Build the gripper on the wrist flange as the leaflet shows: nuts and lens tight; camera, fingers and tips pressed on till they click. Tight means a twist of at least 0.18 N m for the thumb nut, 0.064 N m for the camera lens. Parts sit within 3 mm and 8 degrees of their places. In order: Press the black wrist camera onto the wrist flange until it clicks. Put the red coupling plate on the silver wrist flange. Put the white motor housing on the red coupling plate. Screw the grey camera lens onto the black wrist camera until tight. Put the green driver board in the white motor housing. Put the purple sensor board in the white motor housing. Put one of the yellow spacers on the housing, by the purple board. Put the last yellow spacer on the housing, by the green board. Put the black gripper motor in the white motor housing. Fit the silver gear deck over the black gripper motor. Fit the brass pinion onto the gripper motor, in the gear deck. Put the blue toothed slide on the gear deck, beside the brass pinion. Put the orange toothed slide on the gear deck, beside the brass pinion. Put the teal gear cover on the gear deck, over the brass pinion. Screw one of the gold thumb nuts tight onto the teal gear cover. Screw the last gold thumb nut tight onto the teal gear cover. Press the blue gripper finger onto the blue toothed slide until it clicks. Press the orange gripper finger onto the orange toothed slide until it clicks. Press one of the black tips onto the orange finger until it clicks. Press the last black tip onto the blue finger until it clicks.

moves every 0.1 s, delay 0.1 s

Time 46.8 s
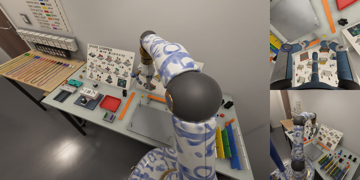C548 R515613363501600500482500598035t500474645i522513645m479513645e526541283

R554500509500498500500i504502502
R553500508500498500500
R553500508500498499500
R553500509500498499500e512506513
R554500509500497500500e513508515
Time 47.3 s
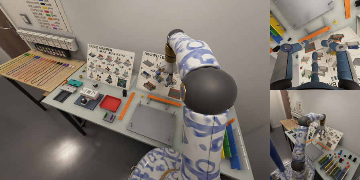C548 R545613368501600500478500598040t500472646i524514647m476514647e535542287

R553499508
R553500508500498500500
R553500508500498499500
R553500509500498499500
R553500509500498500500
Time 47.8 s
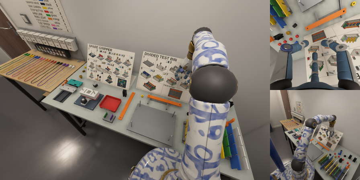C548 R574613372500600500474501596041t500472646i524514647m476514647e545548296

R553500509500498500500
R553500508501497500500
R553500507
R552501506500498499500
R545504498500498499500
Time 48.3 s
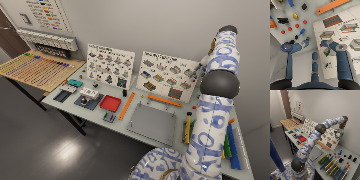C548 R606612377500600500469500595041t500472646i525514647m476514647e567565309

R538511490501498500500
R528525495501498500500
R521542507500498499500
R514552514500498499500
R509554514500498500500
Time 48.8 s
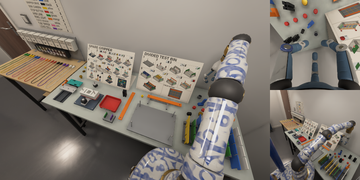C548 R622624376500600500466500594041t500472646i525514647m476514647e575572310

R506554510
R503553506501499499500
R500546502e493506508
R499537501
R500522501
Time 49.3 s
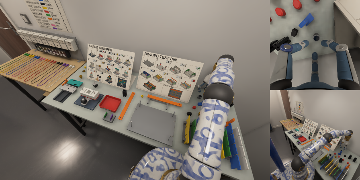C548 R625652380500600500463500593041t500472646i525514647m476514647e577582315

R500507500500500500500
hold
hold
hold
hold
hold
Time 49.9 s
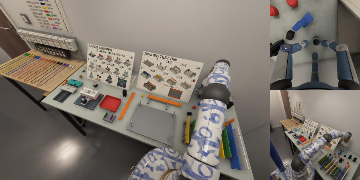C548 R625658380500600500463500593041t500472646i525514647m476514647e576583316

R496501497
R493503495
R494508497
R497513499
R500513500
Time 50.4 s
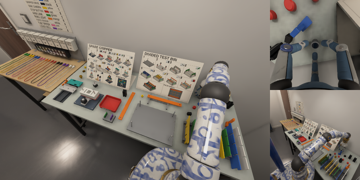C548 R623660379500600500463500593041t500472646i525514647m476514647e574581316

R500509500
R500505500
hold
R500500500501500500500
hold
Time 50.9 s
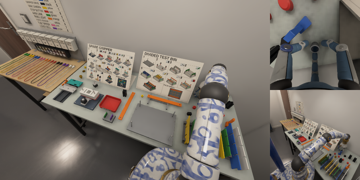C548 R623664379500600500463500593041t500472646i525514647m476514647e574582317

hold
Rt500502500i497499500m503499500
Rt500508500i493496500m507496500
Rt500512500i489494500m510494500
Rt500504500i498499500m502499500
Rt500504498i494496497m506497497
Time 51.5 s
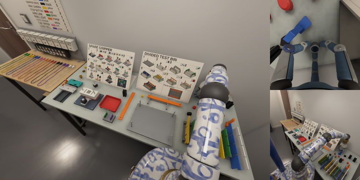C548 R623664379500600500463500593027t500479647i519511647m481511647e574582316

Rt500504497i493496496m508496496
Rt500505498
hold
Rm506496498
hold
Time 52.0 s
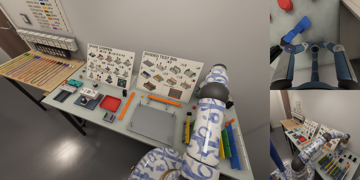C548 R623664379500600500463500593024t500480646i517510646m483510646e574582316

hold
R500493500
R500484499
R499472495
R496463489
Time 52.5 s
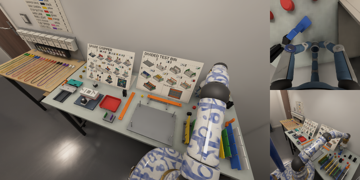C548 R623661379500600500463500593024t500480646i517510646m483510646e574580316

R491461477
R488466465
R486476462
R488487465
R493495478
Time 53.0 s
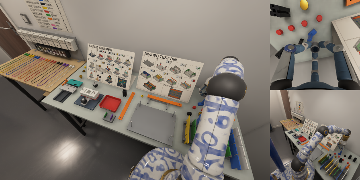C548 R618643366500600501463499593024t500480646i517510646m483510646e566560305

hold
hold
R500500500
hold
hold
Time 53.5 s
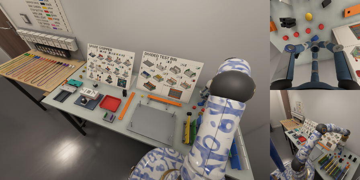C548 R616642360500600500463500593024t500480646i517510646m483510646e564555301

B500502500
B499508500
B498516500
B498525500
B498533500
B497539500
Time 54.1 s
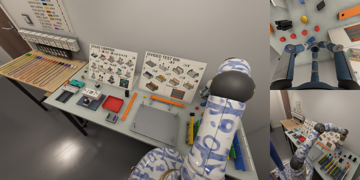C548 R616642360500600500463500593024t500480646i517510646m483510646e562555302

B496544500
B495548500
B495551500
B496552500
B496551500
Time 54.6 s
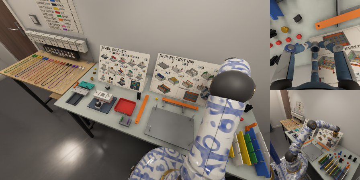C548 R616642360500600500463500593024t500480646i517510646m483510646e564555301

B496550500
B496546500
B496540500
B497533500
B498526500
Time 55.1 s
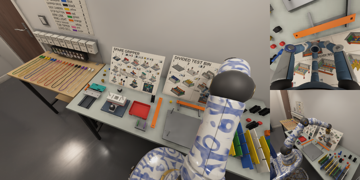C548 R616642360500600500463500593024t500480646i517510646m483510646e564555301

B498517500
B499508500
hold
hold
Ri494497498m507496496
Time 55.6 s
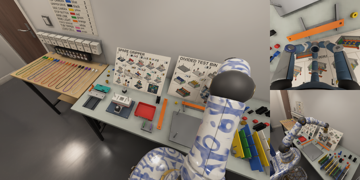C548 R616642360500600500463500593024t500480646i517510646m483510646e564555301

hold
hold
R485492499500499500500
R470484497500496500500
R458482496500491500500
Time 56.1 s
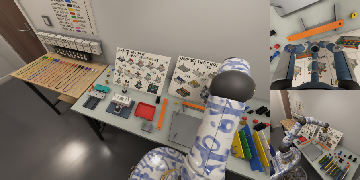C548 R613641360500600500463500593024t500480646i517510646m483509646e562554300

R452486496500486500500
R449491496499480500500
R447496496499474501500
R447499497499470501500
R448499496499468501500
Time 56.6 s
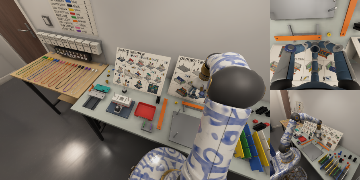C548 R588634358500600501436500577024t500480646i517510646m483509646e551544290

R448499496499468501500
R448500496500468501500m506496498
R448500496500467501500
R447499496500467501500
R447500497500467501500
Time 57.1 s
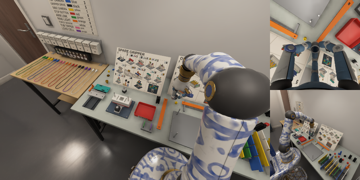C548 R559634356499600501403499525024t500480646i517510646m483509646e545539282

R448500496500468500500
R448500496500468500500
R447499496500467501500e487500499
R448500496500467501500
R447500496500467501500
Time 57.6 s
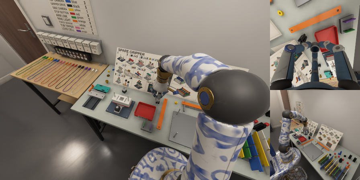C548 R527634354499600500409499458024t500480646i517510646m483509646e537538280

R447500496500468501500
R448500496500468501500
R448500497500467501500
R448500496501468501500
R448503496501471501500
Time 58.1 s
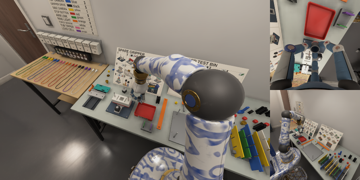C548 R501634352498600500446499416024t500480646i517510646m483509646e532540283

R448507496501475501500
R450515497501480501500
R454521497501486501500
R464525497500492501500e478515513
R476525498
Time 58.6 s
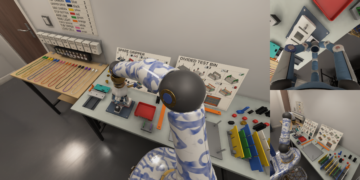C548 R474641350498600500486499401024t500480646i517510646m483509646e522547291

R488517499
R497506500501500501500
hold
hold
hold
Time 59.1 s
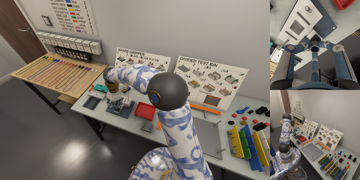C548 R467648349497600500489500401024t500480646i517510646m483509646e517550294

hold
hold
R501500499499500499500
R501502499
R501503500i495496498m507496497
R501504500499500500500
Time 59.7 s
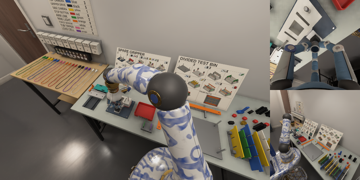C548 R467649349498600499489499401024t500480646i517510646m483509646e517551294

R500505500
R500505500
hold
hold
hold
R500501500500504500500
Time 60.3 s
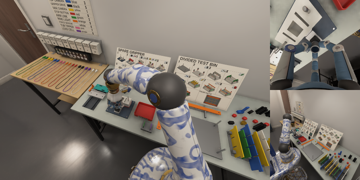C548 R468650349498600498489498401024t500480646i518509646m483510646e517551295

R500501500500523500500
R500501500501544500500
R500501500501553500500i493497497m505495497
R500501500500555500500
R500501500500556500500
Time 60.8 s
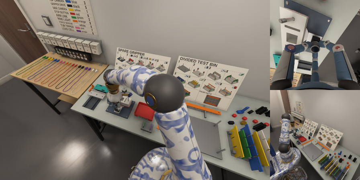C548 R468650349498600500439499420024t500480646i518509646m484510646e515550292

R500501500501556500500e487499489
R500500500501556500500
R500500500501556501500
R500501500501556501500
R500501500501555500500
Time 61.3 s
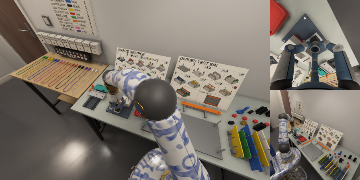C548 R468650349499600503401499513024t500480646i518509646m483509646e508550287

R500500500500555500500e484504491
R500500500500555500500
R500501500501555500500
R500501500501555500500i494498498
R500500500501555500500
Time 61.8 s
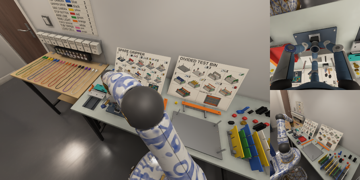C548 R468650349502600502461499592024t500480646i517509646m483509646e501552283

R500500500501555500500
R500501499501555500500e486507493
R500500499501555500500
R500500499500555500500
R500501499501555501500
